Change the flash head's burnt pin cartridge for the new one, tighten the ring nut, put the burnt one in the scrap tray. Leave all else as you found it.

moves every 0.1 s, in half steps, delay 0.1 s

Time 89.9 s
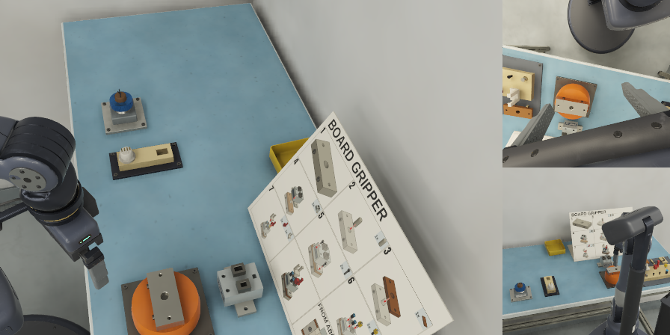C550 R448673344499600500429500571110e368592349

hold
R498502511500504500500
R497506530500510500500
R495508556500520500500
R493512578500530500500
R490516593500536500500
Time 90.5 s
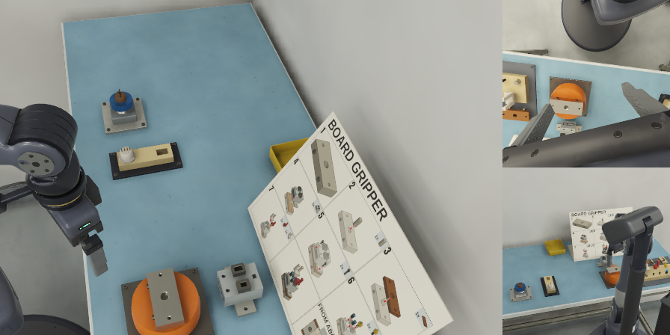C550 R447675355499600499440500580110e367592348

R489518598503540500500
R490518603503542500500
R491518604503542500500
R489518606503542500500
R488518604503542500500
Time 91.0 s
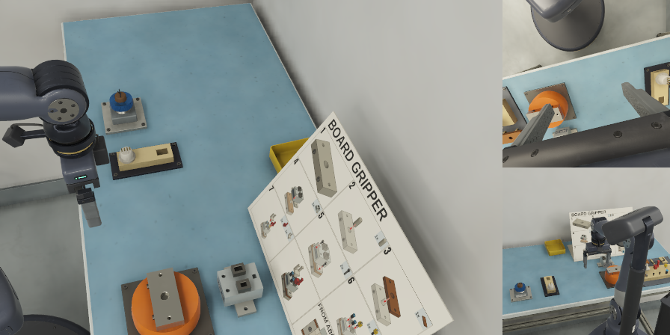C550 R445680383500600499475501597110e374592348

R488518604501542502500
R490518603501542502500
R489518606503542500500
R490518603502542499500
R491518604502542499500
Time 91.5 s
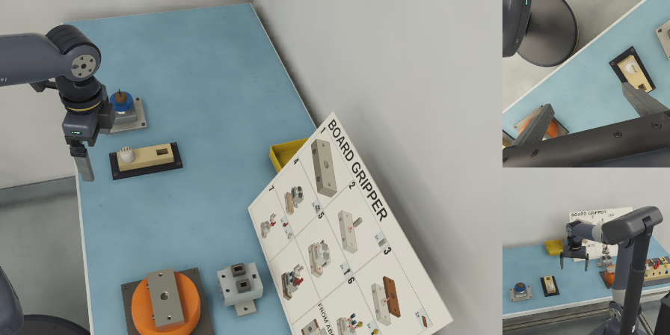C550 R442685411500600499514501599110e385593358

R490518603503540500500
R490518603503540500500
R490518603501542502500
R490518603501542502500
R490516600503542500500
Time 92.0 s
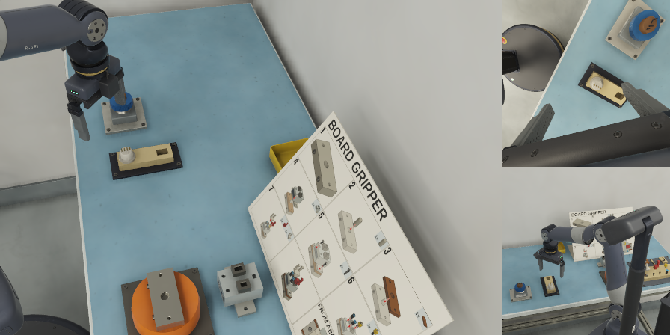C550 R439690439500600499551501586110e394599376

R490516603502542499500
R490518603502542499500
R489518598503540500500
R491516592503536500500
R492512573501528502500
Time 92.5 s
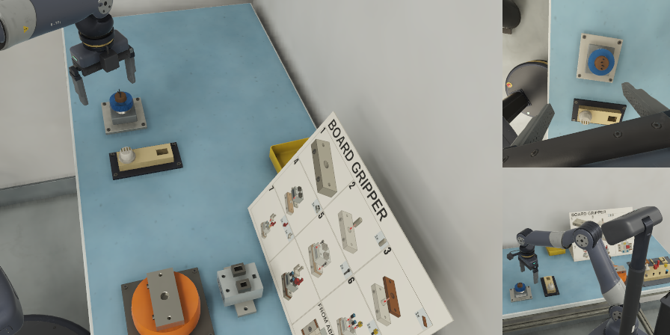C550 R436695466500600500579500561110e399609396

R496508551500520500500
R497504530502512499500
hold
hold
hold
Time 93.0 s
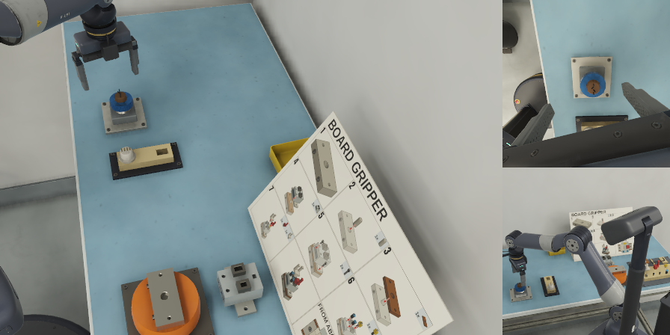C550 R436696474500600500585500553110e400614402

hold
hold
R501496494
hold
hold
hold
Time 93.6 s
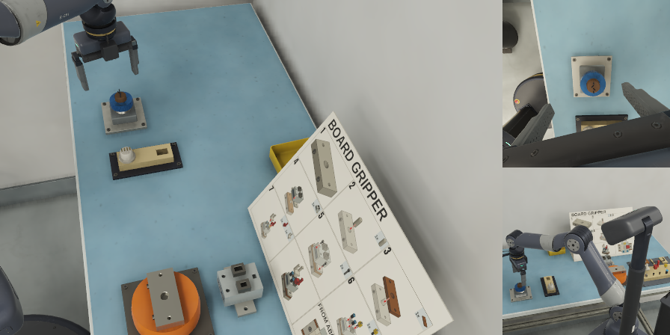C550 R436696474500600500585500553110e400613401

R504512499500500500460
R511528502500500500460
R516546501500500500460
R516556501500500500468
R511560502
R506552501
